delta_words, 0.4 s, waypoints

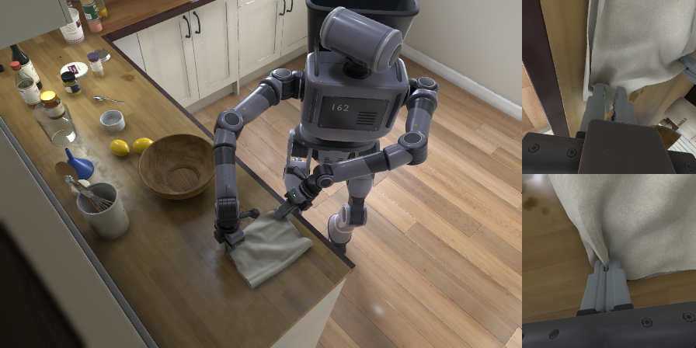R -71 1173 636, 0 100 -3, 61 -3 -79, 4. L 96 1161 757, -61 77 -19, -63 -62 -47, 14. Camera 1193, 2 78 62, 100 -2 0

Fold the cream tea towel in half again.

R right 3 down 2 near 5 open 22 L up 3 near 1 tipaway 0 open 10
